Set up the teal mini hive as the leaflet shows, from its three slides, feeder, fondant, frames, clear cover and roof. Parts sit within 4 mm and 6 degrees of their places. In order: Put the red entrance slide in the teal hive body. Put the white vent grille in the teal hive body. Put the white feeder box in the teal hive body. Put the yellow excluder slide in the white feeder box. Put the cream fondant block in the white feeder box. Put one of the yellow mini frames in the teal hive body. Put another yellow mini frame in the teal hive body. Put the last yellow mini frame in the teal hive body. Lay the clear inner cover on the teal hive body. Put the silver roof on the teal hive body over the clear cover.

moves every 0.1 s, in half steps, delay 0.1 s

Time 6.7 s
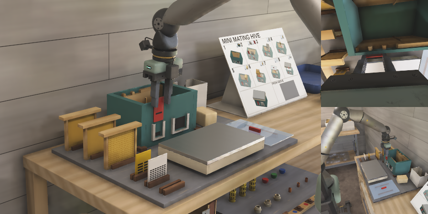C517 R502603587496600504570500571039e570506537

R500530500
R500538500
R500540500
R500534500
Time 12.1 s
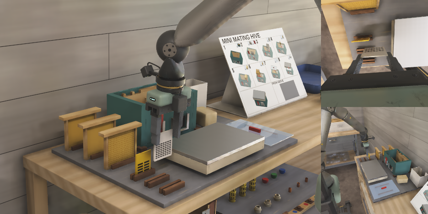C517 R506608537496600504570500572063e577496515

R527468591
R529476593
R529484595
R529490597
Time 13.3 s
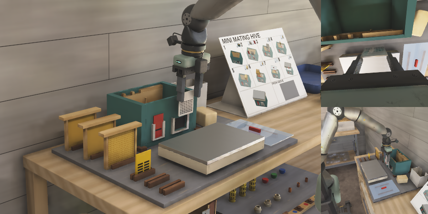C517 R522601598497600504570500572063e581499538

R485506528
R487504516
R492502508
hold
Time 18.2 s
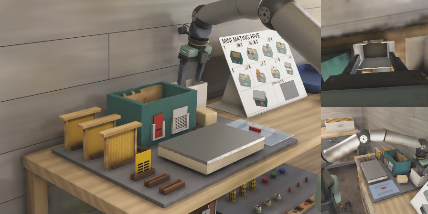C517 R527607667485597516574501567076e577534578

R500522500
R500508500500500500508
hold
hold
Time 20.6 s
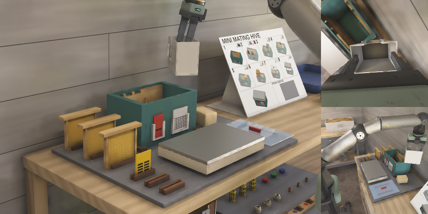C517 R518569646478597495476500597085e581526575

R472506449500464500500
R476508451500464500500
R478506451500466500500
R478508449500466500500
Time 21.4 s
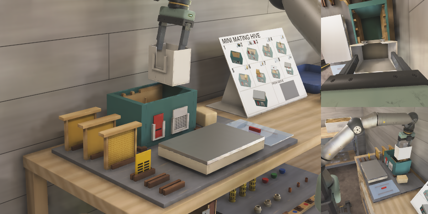C517 R507573624484597484431500573085e578519567

R496510492500496500500
R498506498500498500500
hold
hold
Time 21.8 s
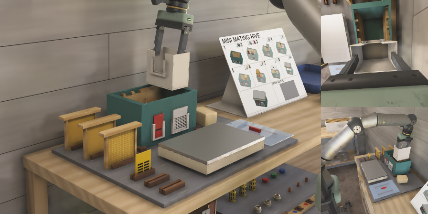C517 R507575623484597484429500570085e578519566

hold
R500508498
R502518498
R502526500
R502532502
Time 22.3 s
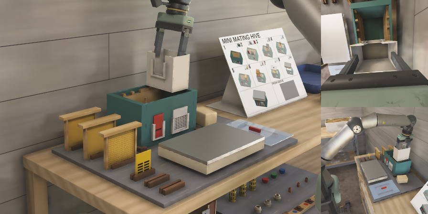C517 R507577623484597484429500570085e578519566

R502536502e508502508
R504538502
R504542502
R500548500
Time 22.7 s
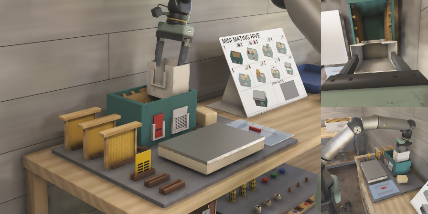C517 R507585623484597484429500570085e579519568

R500560500
R500572500
R500568500
R500552500
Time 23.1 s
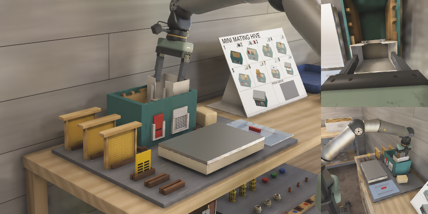C517 R507598623484597484429500570085e578521569

R500536500
R500526500
R500512500
hold
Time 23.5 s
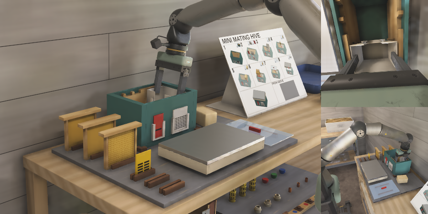C517 R507607623484597484429500570085e578524571

hold
R500502500500500500490
R500502500500500500490
R500502500500500500490
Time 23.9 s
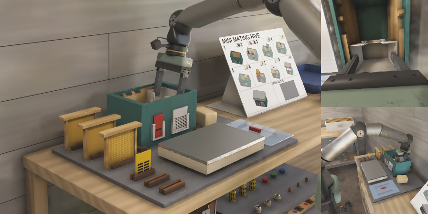C517 R507608623484597484429500570075e577524571

R498500498500500500497
R498490498
R500478500
R500464500
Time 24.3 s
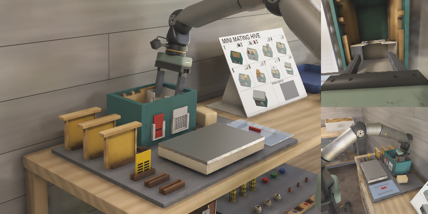C517 R507606623484597484429500570072e577524571

R500456500
R497454482502500500492
R492456450504500498500
R485458419504500496492
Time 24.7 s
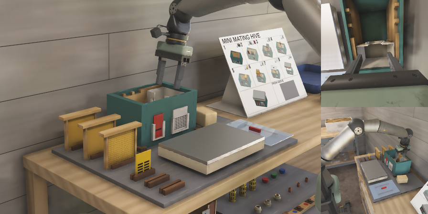C517 R507597620484598485429500570064e578520568

R483460405504500494500
R483468399504500494493
R481478397504500494500
R481492395504500494493
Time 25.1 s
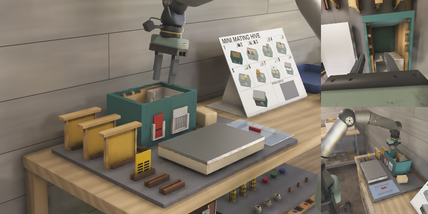C517 R503589599488599489429500570049e579508555

R481506395504500494500
R481516395504500494496
R481526397506500494500
R481532399506500494500
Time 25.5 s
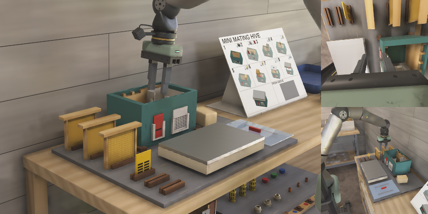C517 R499591576492599492429500570038e579502542

R481538399504500494500
R481542403504500496492
R483544403504500496500
R483542405504500494500
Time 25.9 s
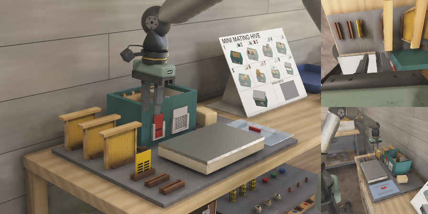C517 R495600554496600496429500571030e575501533

R483542407504500494500
R486540428504500496500
R493536460e482512491
R499528484e490510502
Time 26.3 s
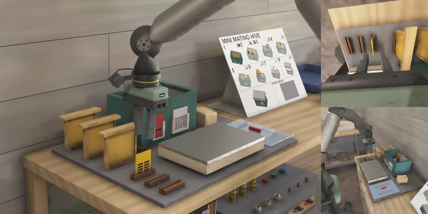C517 R491609536500600500429500571030e569503526

R500514494500500500500e494506502
R498504496
hold
hold
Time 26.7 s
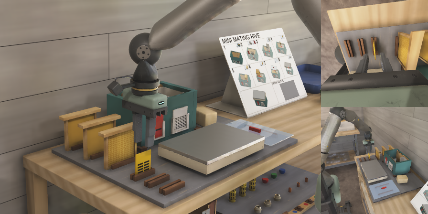C517 R491612535500600500429500571030e567504526

hold
R500522500500500500490
R500544500500500500483
R500548500
R500538500
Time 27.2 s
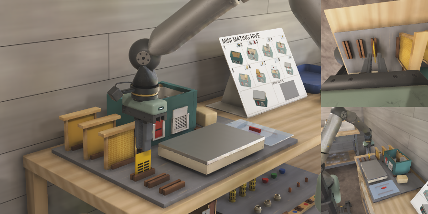C517 R491617535500600500429500571013e565506526

R502522500
hold
hold
R498500500500500500486
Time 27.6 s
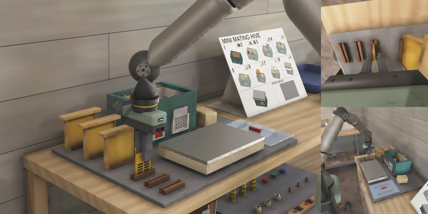C517 R491622535500600500429500571013e563508527

R498500500
hold
hold
R500496500
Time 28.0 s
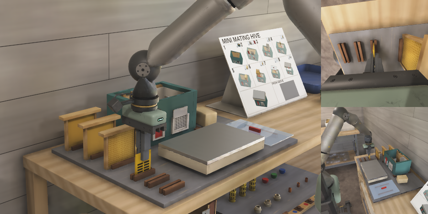C517 R491622535500600500429500571002e562508527

R500482500
R502466504500502500500
R503456520500514500500
R503452538500526500500
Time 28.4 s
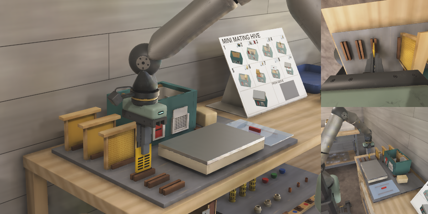C517 R491617535500600500431500572002e564507526

R504446548500532500500
R506442552500536500500
R506442552500536500500
R504442554500536500500
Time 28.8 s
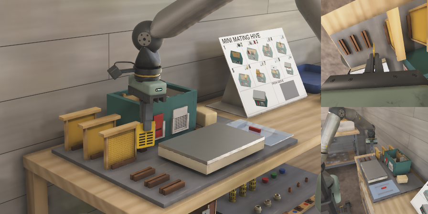C517 R492605546500600500451500587002e569503527

R504444552500538500500
R506446552500538498500
R506452550500536498500
R504456550500536500500
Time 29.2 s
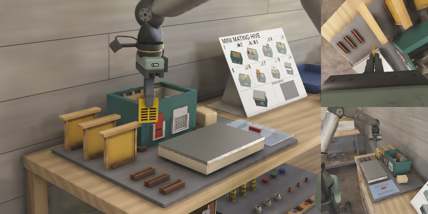C517 R494592558500600500478500598002e573501528

R504458552500536500500
R506460560500534500500
R508472574500534500500
R509484584500536500500
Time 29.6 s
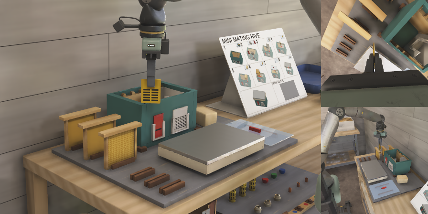C517 R495583570500600500505500600002e573501531

R509496586500536500500
R509502584502536500500
R509506578500536500500
R508506574500536500500
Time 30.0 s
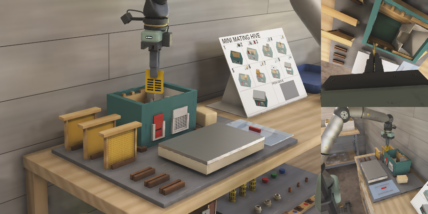C517 R497582589500600500532500595002e570506537

R508508574500538500500
R508510574502538500500
R508512570502536500500
R506516562500532500500
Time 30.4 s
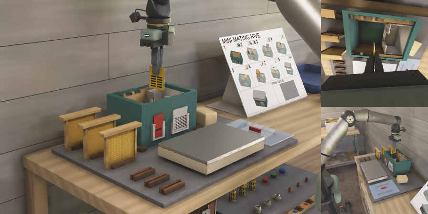C517 R499584606500600500558500581002e566513545

R504526548500522500500
R503534534500514500500
R501534516
R502530508
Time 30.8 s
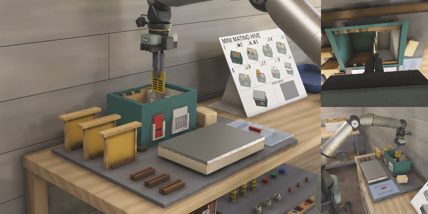C517 R500590615500600500570500571002e563519552

R502520502
R500510502
R500504500
hold
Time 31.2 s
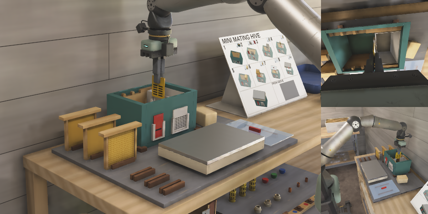C517 R500594616500600500570500571002e563521553

hold
hold
R502506502
R504512504
R504516504
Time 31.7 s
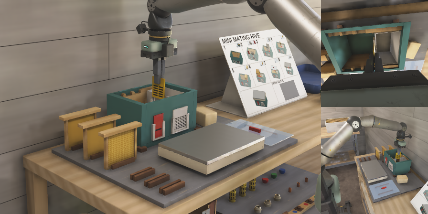C517 R500595616500600500570500572002e563521553

R500516502
R500524500
R500532500
R500538500
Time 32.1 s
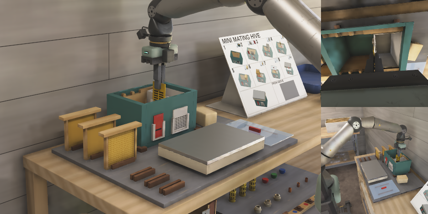C517 R501600616500600500570500572002e562522553

R500540500
R500532500e500506508
R500520500
R500510500
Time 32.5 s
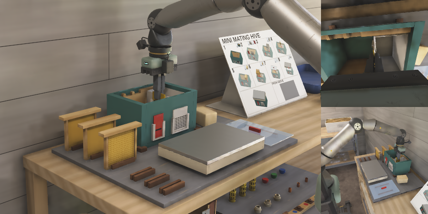C517 R501607616500600500570500571002e561524554

hold
hold
hold
R500500500500500500514
R500500500500500500512
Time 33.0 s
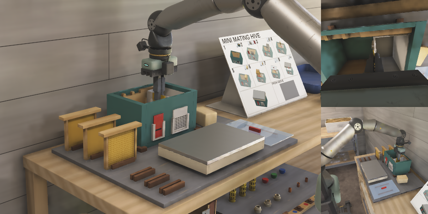C517 R501608616500600500570500571002e561524555

hold
hold
R500490500
R500474500
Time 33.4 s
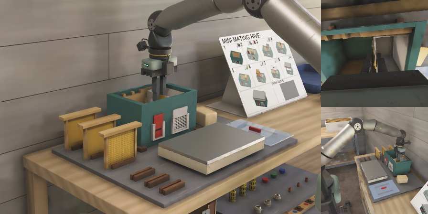C517 R501608616500600500570500571014e561524555

R500460500
R500450500
R500458500500488500514
R500478502500468500500
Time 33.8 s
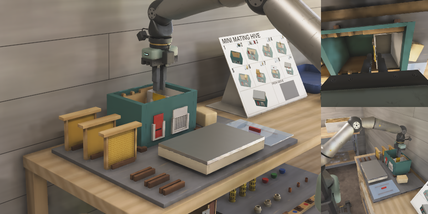C517 R500599616500600500569500572015e563521554

R498494502500452500517
R498496502500444500500
R500496502500440500516
R500496500500440500500
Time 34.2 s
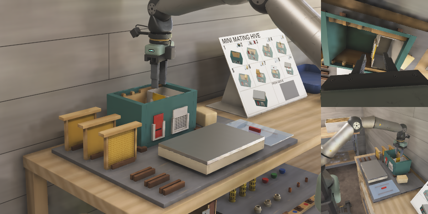C517 R500597617500600500538500593058e564521555

R498496502500442500517
R498494502500442500500
R498494502500440500516
R498494500500440500500
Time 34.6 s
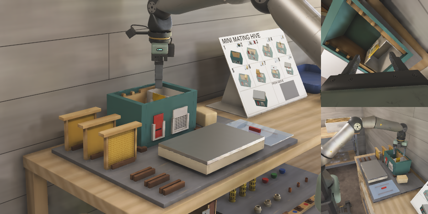C517 R500596617500600500493500600091e566521557

R498494502500442500509
R498496502500442500500
R500496502500440500500
R498496500500440500500
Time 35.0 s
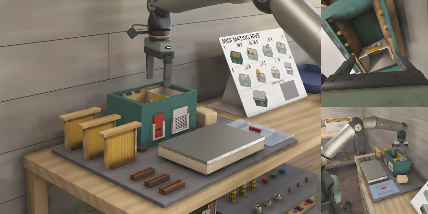C517 R500595617500600500449500586102e567521559

R500496502500442500500
R500496502500446500500
R500496500500456500500
R498498500500468500500
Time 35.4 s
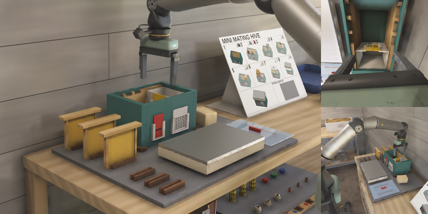C517 R499594618500600500418500557102e569522561

R500498502500482500500
R500500502498494500500
hold
R498500500500500500500
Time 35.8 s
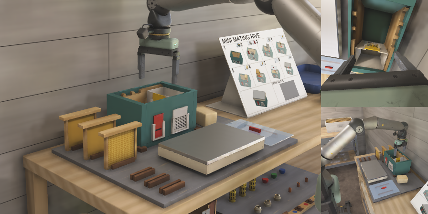C517 R499593618500600499412500547102e569522562

R500500498
hold
R500500500
B502500497
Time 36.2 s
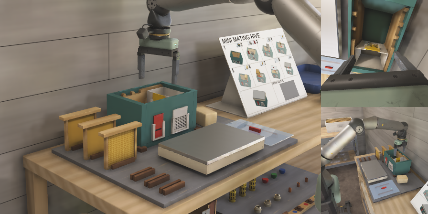C517 R499593618500600500412500547102e569522562

B508500487
B518500472
B527501458
B534502446
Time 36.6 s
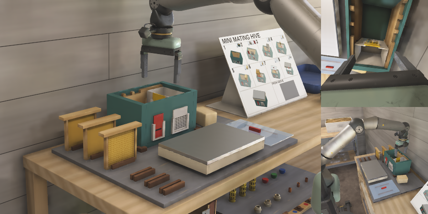C517 R502593622500600500415500552102e569522562

B540503438
B544505432
B545508429
B543511429
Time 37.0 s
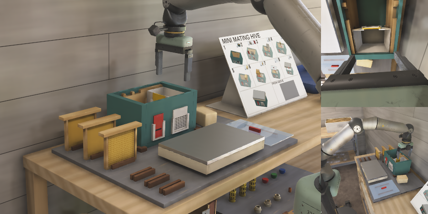C517 R513593631500600500426500568102e567522560

B541512433
B536512440
B529512450
B522511461
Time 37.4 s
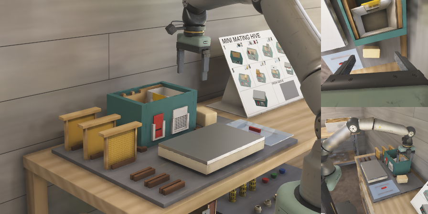C517 R528593635500600500441500581102e567522555

B514507475
B506503489
hold
hold
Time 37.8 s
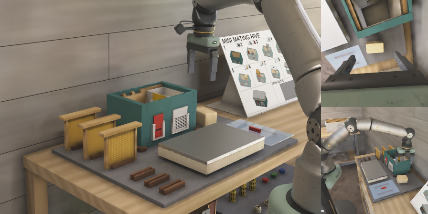C517 R534593635500600500447500585102e567522552

hold
hold
hold
R506528504
R514558508500502500500
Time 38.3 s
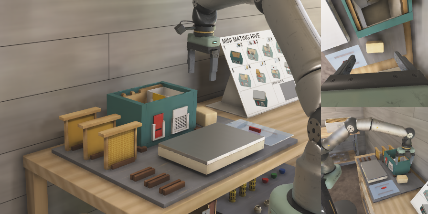C517 R534593635500600500446500584102e567522552

R518580511
R518584511
R514568506502502500500
R508546504
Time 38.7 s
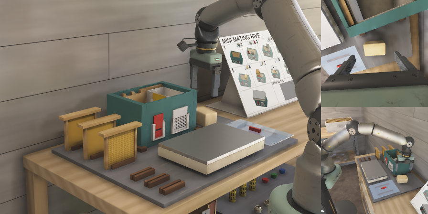C517 R537609637500600499447500585102e568527556

R502524500500500500500
R500512502
hold
hold
